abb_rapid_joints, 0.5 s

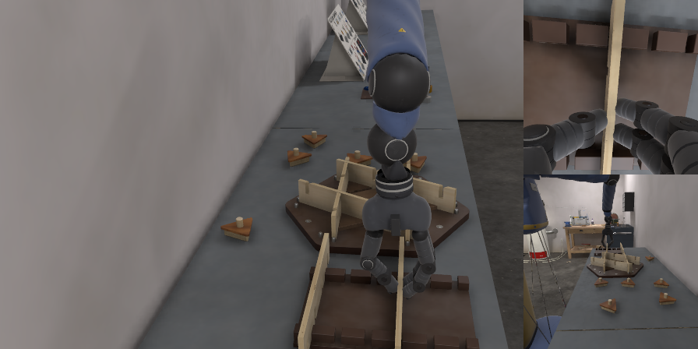R joints 91 -12 -117 79 -63 10 13, 657 299 64, -7 1 -100, -98 19 7, 4, tips 0 -14 176, 15 12 178, -15 12 178. Torso joints 837. Camera 831 1173 669, 6 -91 -40, -100 -3 -7
MoveAbsJ [91.3,-11.6,-116.9,79.0,-62.6,9.9,13.0], vmax, fine, tool0;
g_MoveTo 3.5;
Set_thumb [0.0,-13.9,176.2];
Set_index [15.2,12.3,177.7];
Set_middle [-15.2,11.9,177.9];
Set_torso [837.2];

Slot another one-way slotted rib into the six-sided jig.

MoveAbsJ [93.2,-11.2,-115.9,80.4,-63.4,10.9,13.7], vmax, fine, tool0;
g_MoveTo 0.0;
Set_thumb [0.0,9.4,163.7];
Set_index [15.2,-5.2,169.1];
Set_middle [-15.2,-7.5,169.0];
Set_torso [839.1];
